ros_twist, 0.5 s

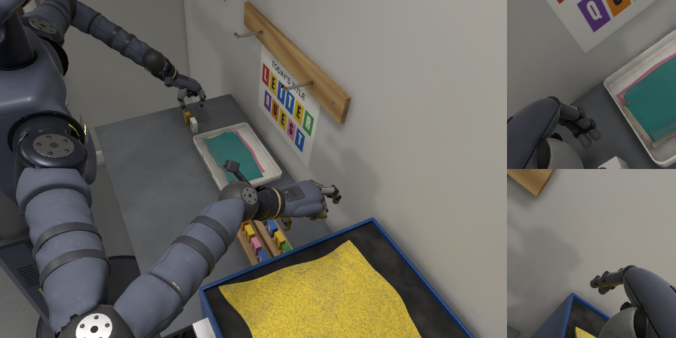R 529 -364 333, 42 1 -91, 91 2 42, 96, tips 15 -12 123, 24 106 124, 7 106 126, -10 40 66, -22 39 59. L 475 349 120, 1 -7 -100, -100 -1 -1, 31, tips 15 -24 124, 23 -70 125, 6 -70 126, -10 -40 66, -21 -39 59. Base. Camera 179 -794 1011, 30 63 -72, 92 -40 4

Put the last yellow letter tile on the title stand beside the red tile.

right_twist: {linear: {x: 0.000, y: 0.000, z: 0.000}, angular: {x: 0.00, y: 0.00, z: 0.00}}
right_gripper: {position: 0.096}
right_thumb: {thumb_x: 0.000, thumb_y: 0.000, thumb_z: 0.000}
right_index: {index_x: 0.000, index_y: 0.000, index_z: 0.000}
right_middle: {middle_x: 0.000, middle_y: 0.000, middle_z: 0.000}
right_ring: {ring_x: 0.000, ring_y: 0.000, ring_z: 0.000}
right_little: {little_x: 0.000, little_y: 0.000, little_z: 0.000}
left_twist: {linear: {x: -0.012, y: 0.128, z: -0.062}, angular: {x: 0.04, y: 0.00, z: 0.01}}
left_gripper: {position: 0.031}
left_thumb: {thumb_x: 0.000, thumb_y: 0.000, thumb_z: 0.000}
left_index: {index_x: 0.000, index_y: 0.000, index_z: 0.000}
left_middle: {middle_x: 0.000, middle_y: 0.000, middle_z: 0.000}
left_ring: {ring_x: 0.000, ring_y: 0.000, ring_z: 0.000}
left_little: {little_x: 0.000, little_y: 0.000, little_z: 0.000}
cmd_vel: {linear: {x: 0.000, y: 0.000}, angular: {z: 0.000}}
